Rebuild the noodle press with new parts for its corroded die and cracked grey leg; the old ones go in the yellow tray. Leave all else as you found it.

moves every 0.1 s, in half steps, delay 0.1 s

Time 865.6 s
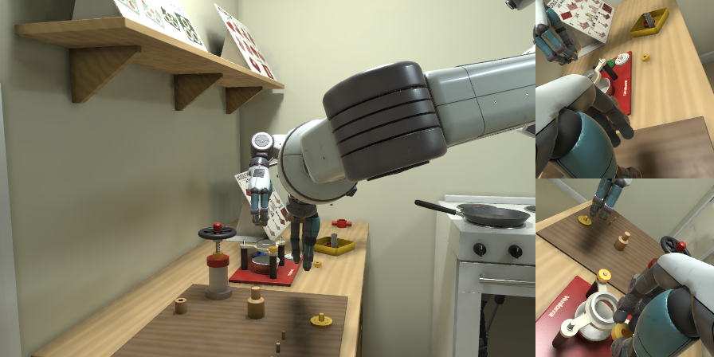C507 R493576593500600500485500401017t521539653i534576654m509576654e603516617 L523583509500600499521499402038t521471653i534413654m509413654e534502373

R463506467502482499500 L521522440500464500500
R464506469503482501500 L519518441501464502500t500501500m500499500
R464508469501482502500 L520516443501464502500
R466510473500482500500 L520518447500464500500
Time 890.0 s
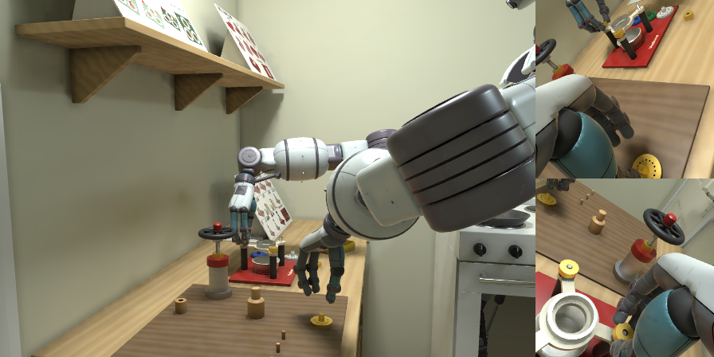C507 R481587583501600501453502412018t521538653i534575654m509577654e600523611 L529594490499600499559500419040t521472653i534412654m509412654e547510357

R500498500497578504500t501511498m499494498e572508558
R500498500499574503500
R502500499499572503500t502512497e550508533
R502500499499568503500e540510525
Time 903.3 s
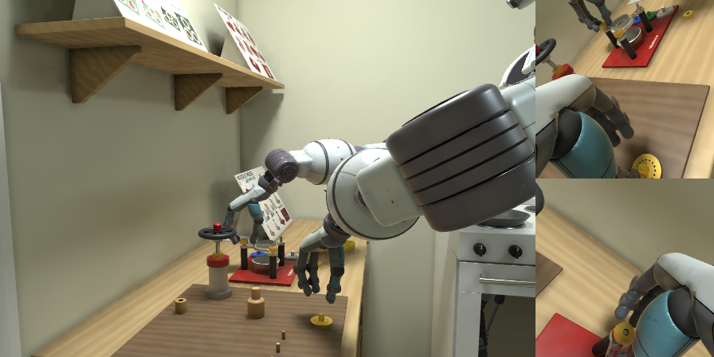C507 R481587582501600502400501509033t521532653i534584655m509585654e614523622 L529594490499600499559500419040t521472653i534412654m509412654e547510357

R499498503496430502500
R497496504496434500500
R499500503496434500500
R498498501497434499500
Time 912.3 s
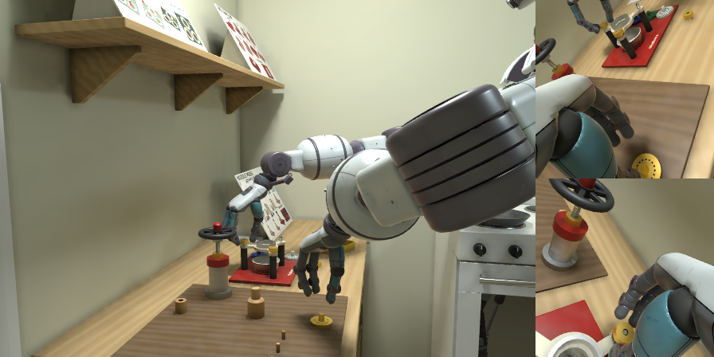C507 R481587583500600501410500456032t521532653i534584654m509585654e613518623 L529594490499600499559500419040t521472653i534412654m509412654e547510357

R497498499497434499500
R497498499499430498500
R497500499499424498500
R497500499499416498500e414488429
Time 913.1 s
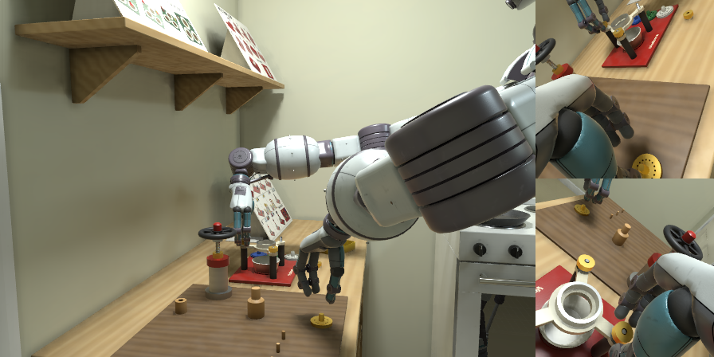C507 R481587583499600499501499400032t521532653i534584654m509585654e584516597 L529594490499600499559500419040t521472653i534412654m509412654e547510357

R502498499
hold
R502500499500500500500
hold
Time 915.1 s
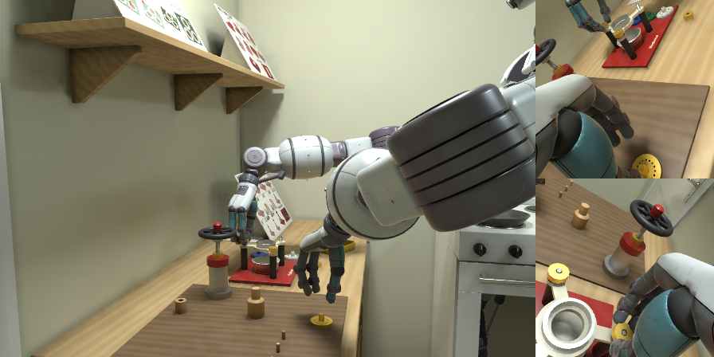C507 R481587583501600501447502415018t522538653i534576654m509575654e599519612 L529594490499600499559500419040t521472653i534412654m509412654e547510357

R500500500497572504500
R502500499499568503500m500493498
R500500500499566503500
R500500500499566503500
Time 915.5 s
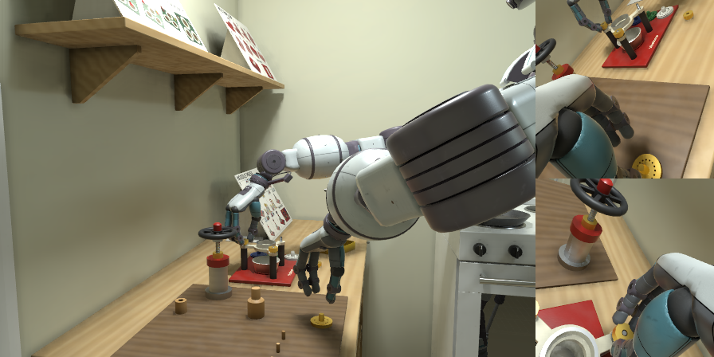C507 R481587583501600500412501453017t521537653i534575654m509575655e610518622 L529594490499600499559500419040t521472653i534412654m509412654e547510357

R502500499501564502500
R500500500501564502500
R500500500501568502500
R501500497502576499500
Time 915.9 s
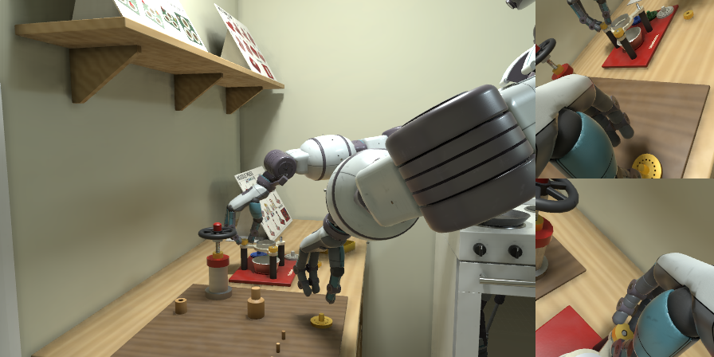C507 R481587583500600499400500505017t521537653i534575654m509575655e614519624 L529594490499600499559500419040t521472653i534412654m509412654e547510357

R501500497502580499500
R501500497503580501500
R501500497503580501500
R501500497502580499500e447518449
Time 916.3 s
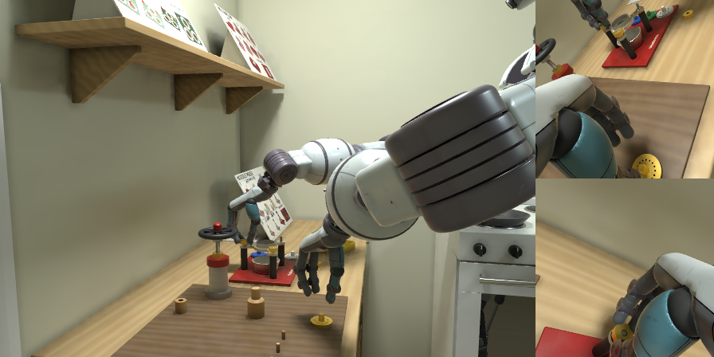C507 R481587583499600499415500553017t521538653i534575655m509575655e610523619 L529594490499600499559500419040t521472653i534412654m509412654e547510357

R501500497504580498500e440512443
R500500496503580496500e435512434
R498502496503582496500e436516427
R500502496503580496500e437514425
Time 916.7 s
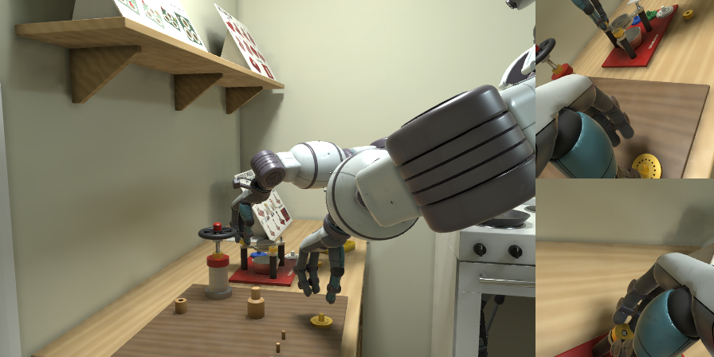C507 R481587583499600499467501594017t521537653i534574654m509575655e596528605 L529594490499600499559500419040t521472653i534412654m509412654e547510357

R501500497504566498500e448508434
R501500497503548496500e463504449
R501500497501526497500e477500469
R501500497501510497500t502512497m500492496e488500486
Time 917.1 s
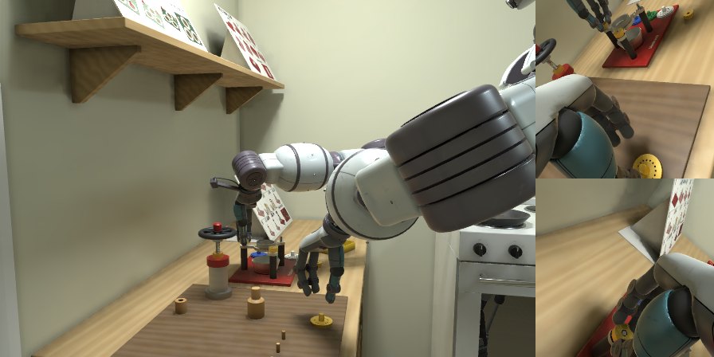C507 R481587583500600500503500600017t521538653i534575655m509575655e589529595 L529594490499600499559500419040t521472653i534412654m509412654e547510357

hold
hold
R501500497500500500500
hold
hold
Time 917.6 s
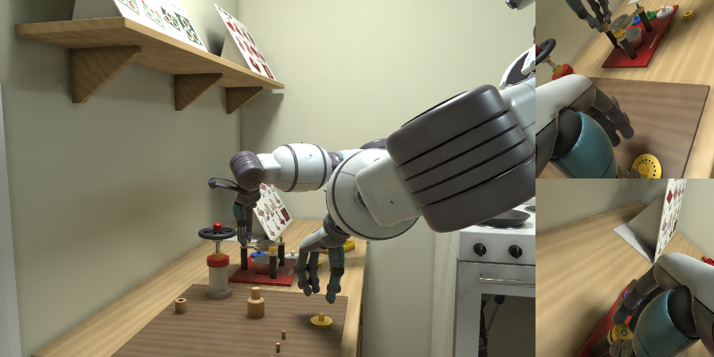C507 R481587583500600500504500600017t522537653i535575655m509575655e588529594 L529594490499600499559500419040t521472653i534412654m509412654e547510357

hold
Rt501509498i499495499m500494498
Rt500503499i500498499m500498499
Rt500499500i500501500m500501500
hold
R499500498t500499500
Rt500499500i499501500m500500499
Rt500497500i500503500m500503500
Rt500494500i499508499m500508499
Rt500496500i499509499m500509499
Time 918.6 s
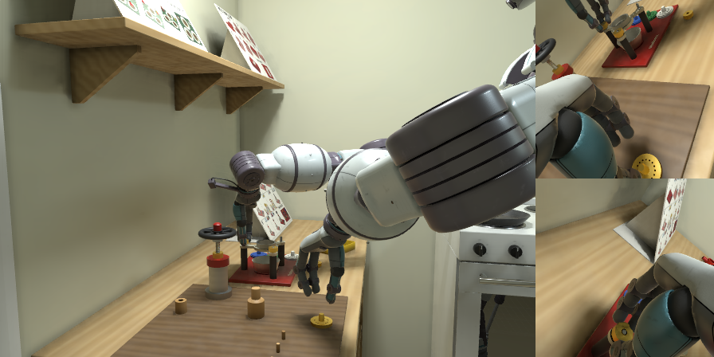C507 R481587582500600500504500600024t521534653i534579655m509579655e588529594 L529594490499600499559500419040t521472653i534412654m509412654e547510357

Ri499505500m500506500
R500500500500496500500i500501500m500501500
R501500502500476500500
R501500502500452500500i500499500m500498500
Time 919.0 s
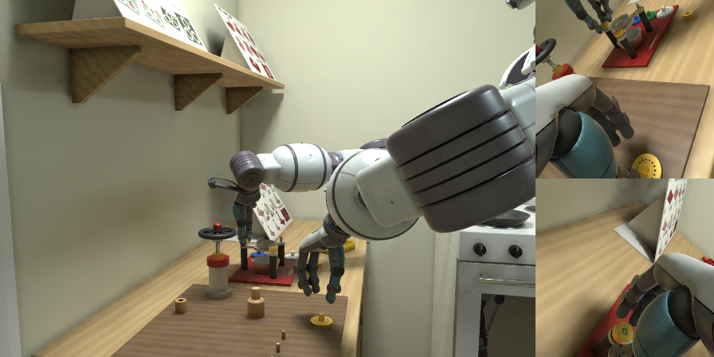C507 R481587582500600500503500600034t521531653i533586654m509586654e588529594 L529594490499600499559500419040t521472653i534412654m509412654e547510357

R501500502500428500500e551488568
R501500502498410501500e564480582
R503500501498402501500e571478583
R503500501498402501500e572480575
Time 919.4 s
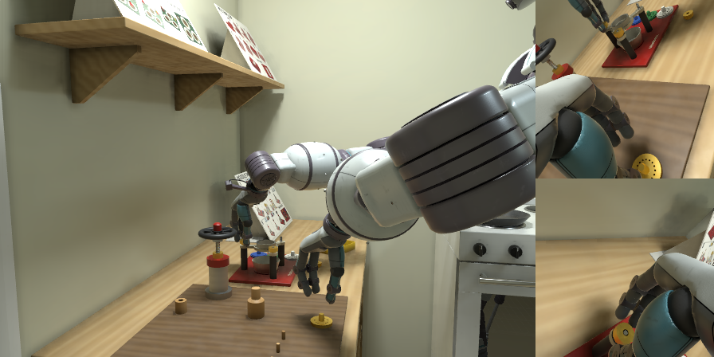C507 R481587582501600501456500590033t521531653i533585654m509584654e597527607 L529594490499600499559500419040t521472653i534412654m509412654e547510357

R503500501496402502500e568478566
R503498501496402502500e560476557
R501496502496410502500e543468545
R501500502496418502500e525464532
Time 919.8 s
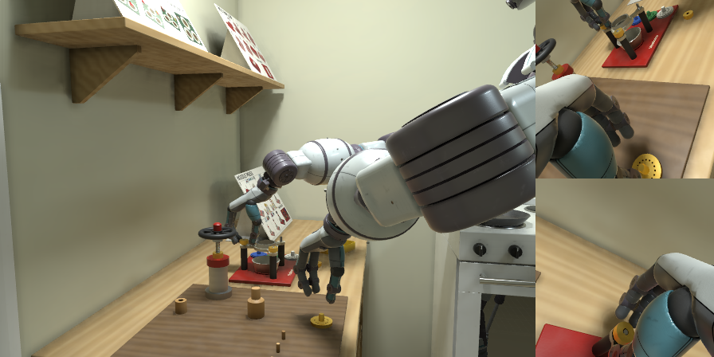C507 R481587582501600502408500538033t521531653i533585654m509584654e610522620 L529594490499600499559500419040t521472653i534412654m509412654e547510357

R499500503496426500500e515470521
R497496504496432500500e505480511
R499500503496438500500e499492503
R499498503496440502500
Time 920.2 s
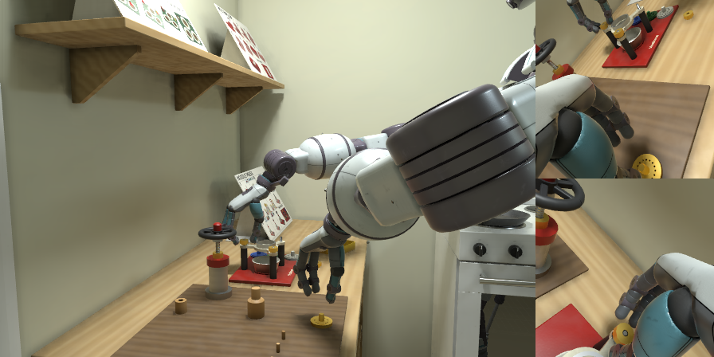C507 R481588582501600501402501478032t522531653i533585654m509584654e613515625 L529594490499600499559500419040t521472653i534412654m509412654e547510357

R498498501498438501500
R498500501497436499500
R498498501497434499500
R498500501499430498500
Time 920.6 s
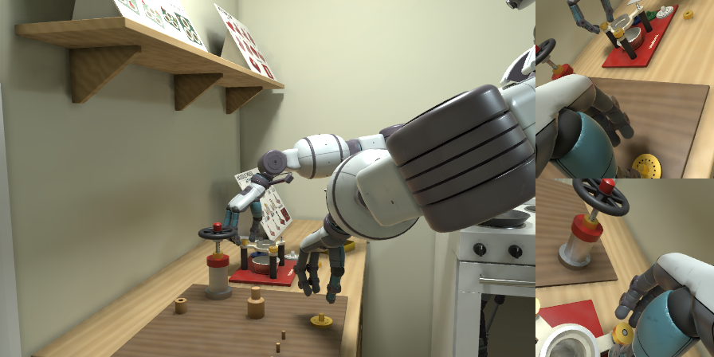C507 R481587583500600501422500437032t522531653i533585654m509584654e608518620 L529594490499600499559500419040t521472653i534412654m509412654e547510357

R498502501499424498500e440526439
R499502498499416498500e421520419
R499504498499408498500
R498498496501418497500
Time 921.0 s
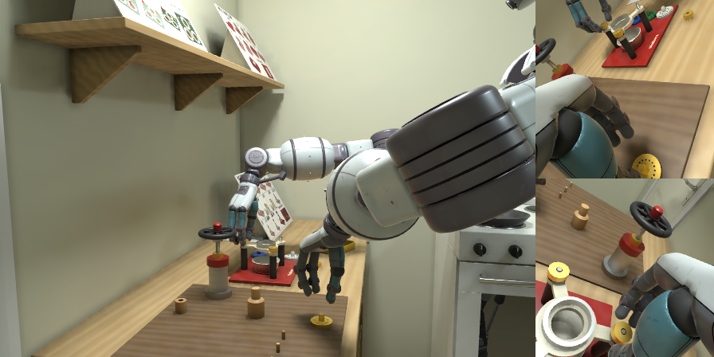C507 R481588583499600500469500405032t522531653i533585654m509584654e593521605 L529594490499600499559500419040t521472653i534412654m509412654e547510357

R500498496501440497500
R500498496503466496500
R500496500503486496500
hold
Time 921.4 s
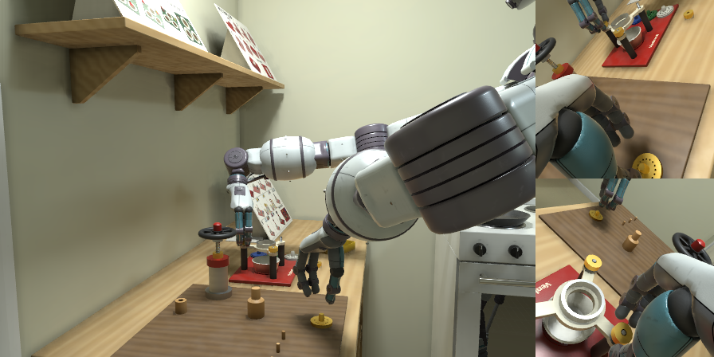C507 R481587582499600500506500400032t522531653i533585654m509584654e582517594 L529594490499600499559500419040t521472653i534412654m509412654e547510357

hold
hold
R499500498500500500500
Rt500501500i500499500m500499500
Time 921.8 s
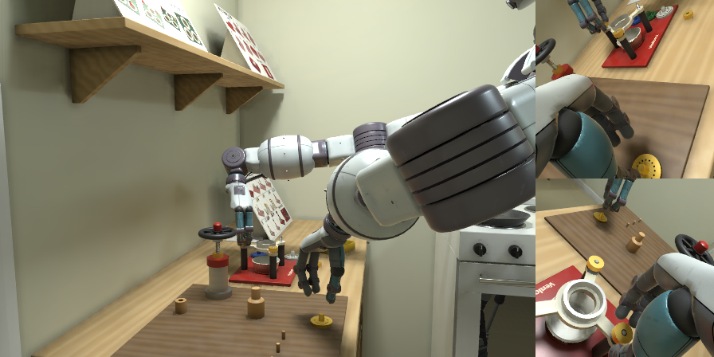C507 R481587583500600500507500400032t522531653i533585654m509584654e582516593 L529594490499600499559500419040t521472653i534412654m509412654e547510357

Rt500504500i500496500m500496500
hold
Rt500504500i500496500m500496500
Rt500503500i500496500m500496500
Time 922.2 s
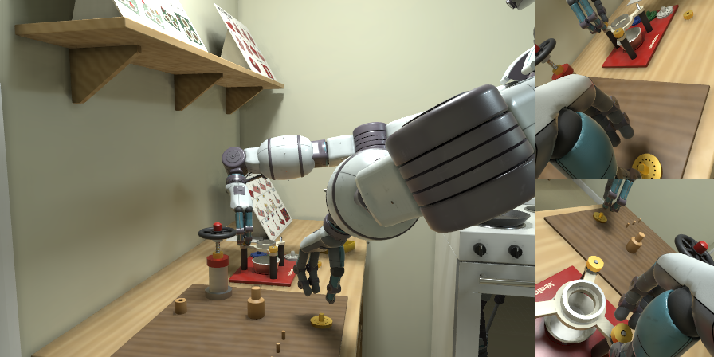C507 R481587583500600500507500400026t522534653i533581654m509581654e582516593 L529594490499600499559500419040t521472653i534412654m509412654e547510357

Rt500503500i500496500m500496500
Rt500498500i500496500m500496500
Ri500496500m500496500
Rt500503500i500499500m500500499
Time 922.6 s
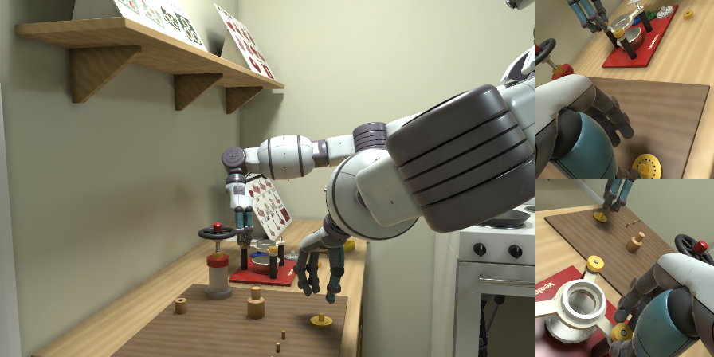C507 R481587583500600500507500400021t522535653i534577655m509576654e582516593 L529594490499600499559500419040t521472653i534412654m509412654e547510357

Rt500509498i500498499m500498499
Rt501514497i499496498m500496498
Rt501514496i499494498m499494498
R500500500500504500500t501513497
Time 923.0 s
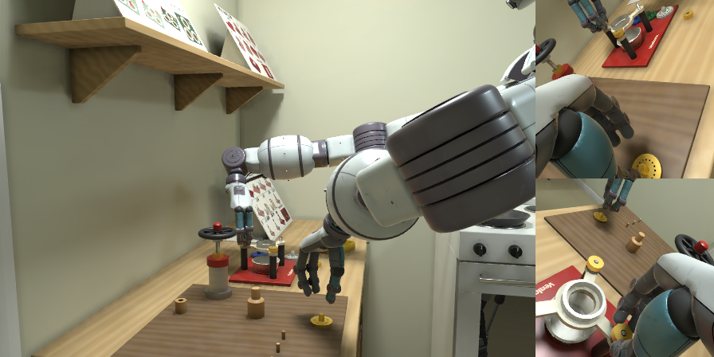C507 R481587583500600500507500400018t522537653i534576654m509576654e582516593 L529594490499600499559500419040t521472653i534412654m509412654e547510357

R500500500500520500500i499494498
R500500500500538500500
R500500500500558500500e572524575
R500500500499574503500e586524584
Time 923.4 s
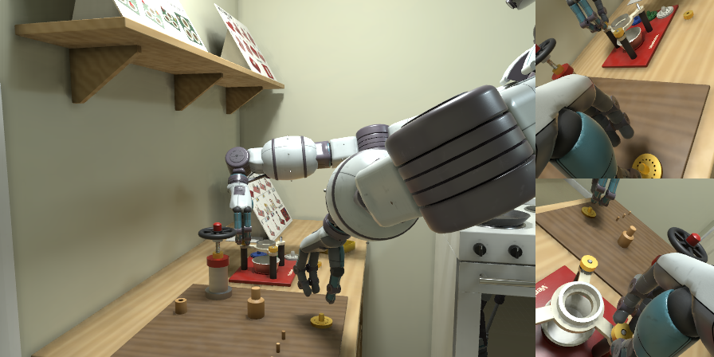C507 R481587583501600501487501401017t521538653i534576654m508574654e590520603 L529594490499600499559500419040t521472653i534412654m509412654e547510357

R502500499499580503500e590522580
R502500499499580503500e582514568
R502502499497576504500e569508557
R502500499497572504500e559498546
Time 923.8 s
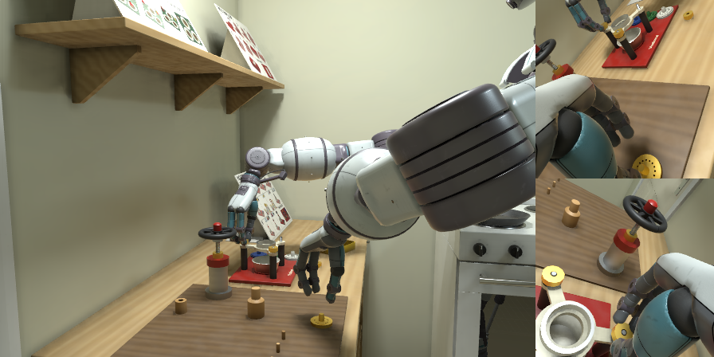C507 R481587583501600501435502424017t521538653i534576654m508574654e607522617 L529594490499600499559500419040t521472653i534412654m509412654e547510357

R502500499499568503500e547502534
R502500499499568503500e537506524
R500500500499568503500e526506516
R499500498501566502500
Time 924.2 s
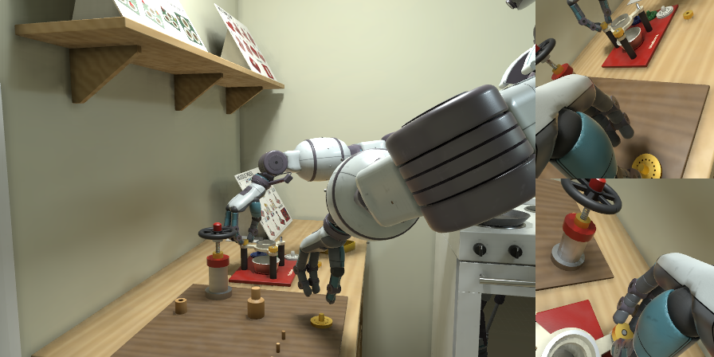C507 R481587583501600500406501465017t521538653i534576654m508575654e614523622 L529594490499600499559500419040t521472653i534412654m509412654e547510357

R499502498501566502500
R499502498501572502500
R499502498502578499500
R499502498502580499500
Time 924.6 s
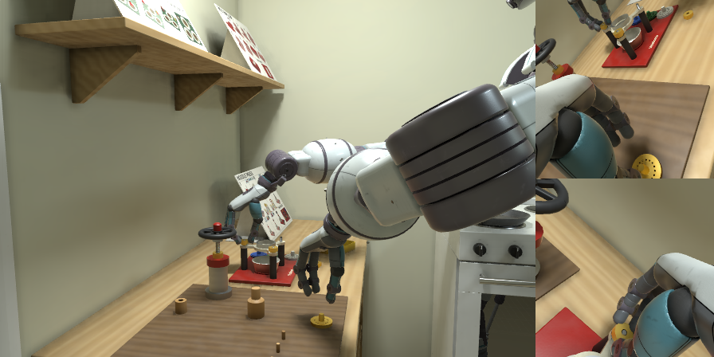C507 R481587583500600499400500508017t521538653i534576654m508575654e615525622 L529594490499600499559500419040t521472653i534412654m509412654e547510357

R499502498503580501500e464520465
R499500498504580500500e453516457
R499500498504582498500e446518447
R499502498503582496500e441518438
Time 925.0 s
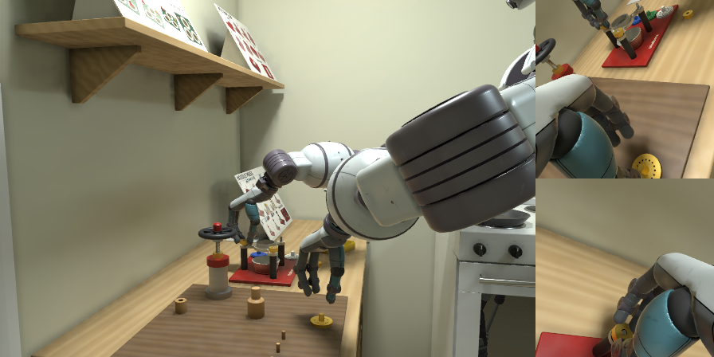C507 R481587583499600499421500562017t521538653i534576654m508575654e609530615 L529594490499600499559500419040t521472653i534412654m509412654e547510357

R499502498503582496500e438516431
R499502498504580498500e435512425
R499502498504578498500e437508425
R499500498503564496500
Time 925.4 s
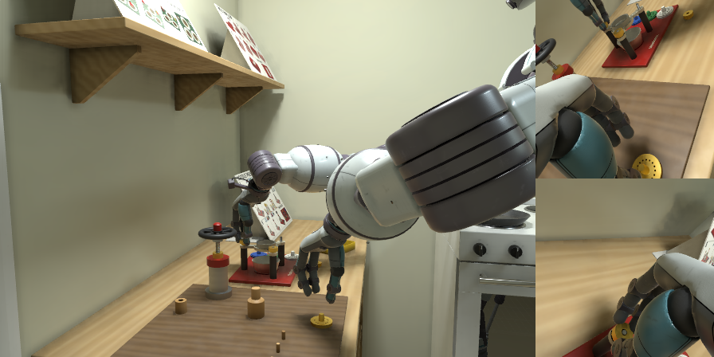C507 R481587582499600499476501597017t521539653i534576654m508575654e594534598 L529594490499600499559500419040t521472653i534412654m509412654e547510357

R499500498503544496500
R499500498503522496500
hold
R500500500502502499500
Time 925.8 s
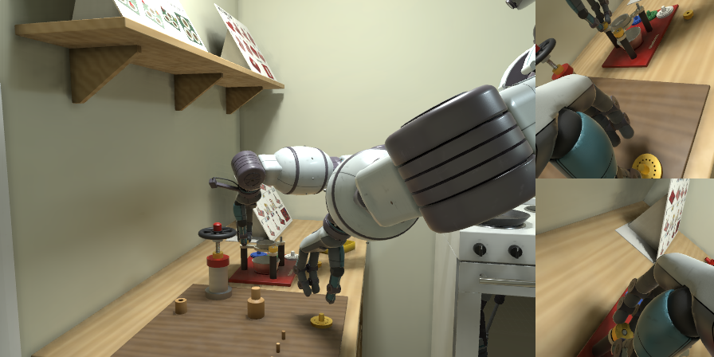C507 R481587582500600500503500600017t520539653i534576654m508575654e589534592 L529594490499600499559500419040t521472653i534412654m509412654e547510357

Rt503512497i499493498
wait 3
Rt502509498i499495499m500496499
Rt501503499i499498499m500498499
Rt500499500i500501500m500501500
hold
Rt500499500i500501500m500501500
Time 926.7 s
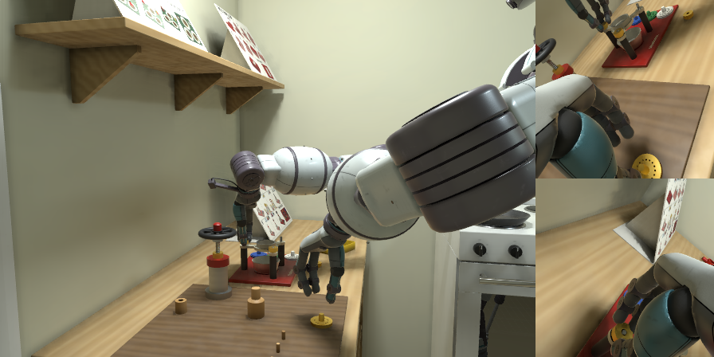C507 R481587582500600500503500600019t521537653i534577654m508576654e589534592 L529594490499600499559500419040t521472653i534412654m509412654e547510357

Ri500501500m500501500
Rt500497500i500503500m500503500
Rt501495500i500506500m500507500
Ri500506500m501507500
Ri500503500m501504500
R502500499500496500500
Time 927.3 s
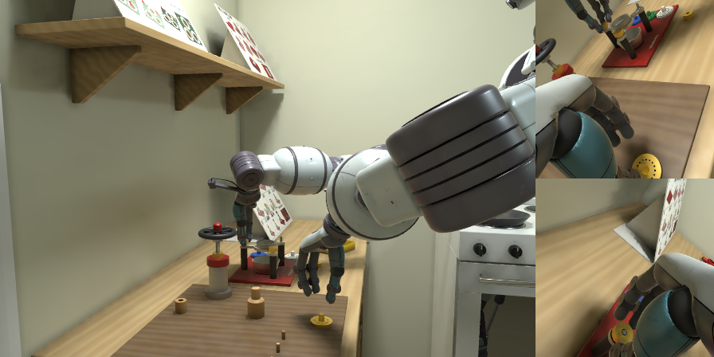C507 R481587582500600500504500600031t521532653i534584654m509584654e589534592 L529594490499600499559500419040t521472653i534412654m509412654e547510357

R500500500500476500500
R500500500500452500500i499500500
R501500502500428500500e554490571
R503500501498410501500e566484585
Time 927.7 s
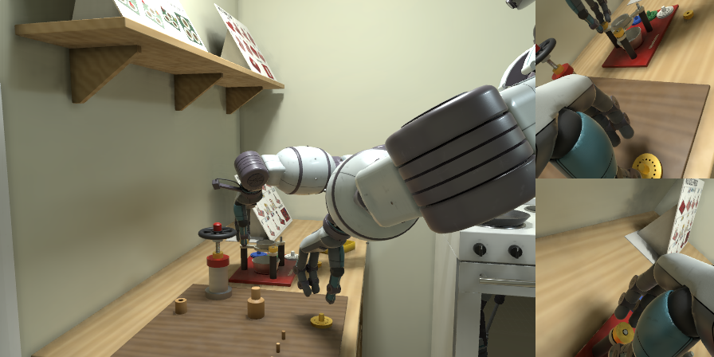C507 R481587582500600501480499598032t521532653i534584654m509584654e595533600 L529594490499600499559500419040t521472653i534412654m509412654e547510357

R504500503497402499500e573482586
R504500503497402499500e573480577
R501498502496402502500e569476568
R501496502496402502500e560474559
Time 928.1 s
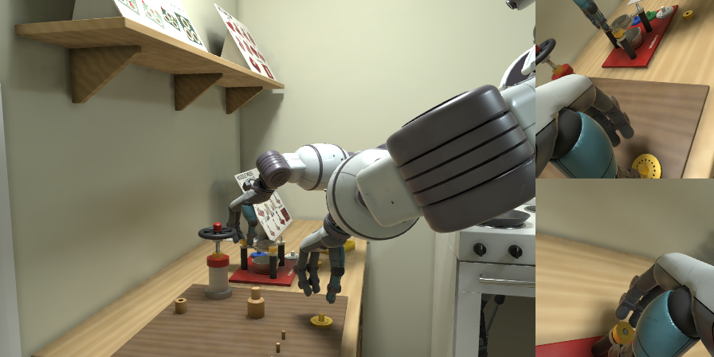C507 R481588582501600502421500562032t521532653i533584654m509584654e608529616 L529594490499600499559500419040t521472653i534412654m509412654e547510357

R503500501496410502500e542468548
R501500502496420502500e528462537
R499496503494426501500
R499498503496430500500
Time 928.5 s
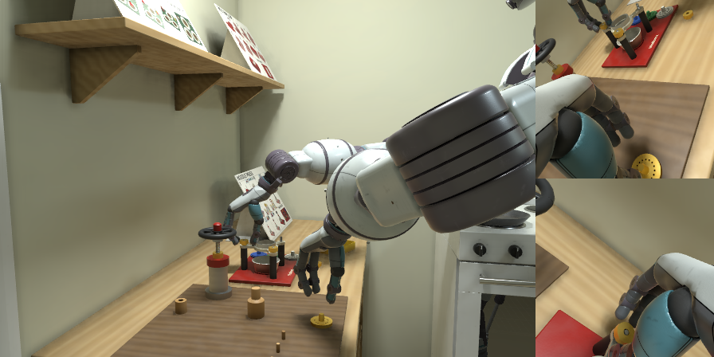C507 R481588582501600502400501509032t522532653i533584654m509584654e614523622 L529594490499600499559500419040t521472653i534412654m509412654e547510357

R499500503496432500500
R499498503496434502500
R499498503498436501500
R500500500497434499500
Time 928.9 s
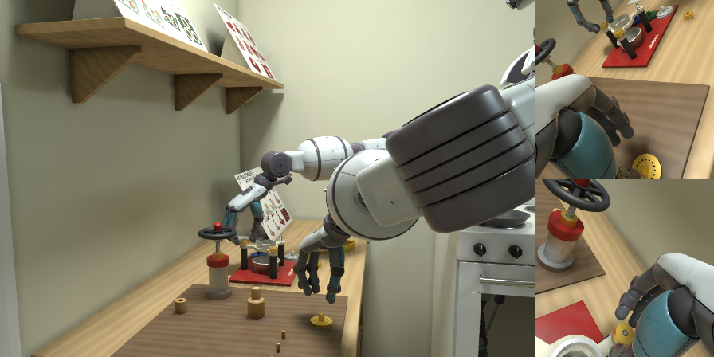C507 R481587583500600501408500460032t522532653i533584654m509584654e613520623 L529594490499600499559500419040t521472653i534412654m509412654e547510357

R497498499497432499500
R498500501499428498500
R498500501499422498500e429492444
R497498499499414498500e410480425
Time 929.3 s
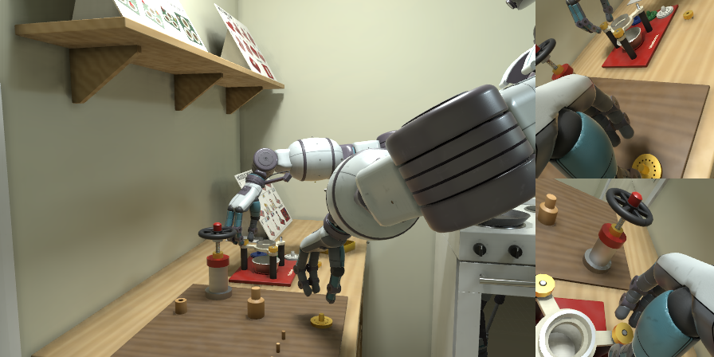C507 R481587583500600501438500421032t522532653i533584654m509584654e605522616 L529594490499600499559500419040t521472653i534412654m509412654e547510357

R497498499499408498500e395470405
R498498496501424497500e405468407
R498500496501448497500e428472425
R499498498501472497500
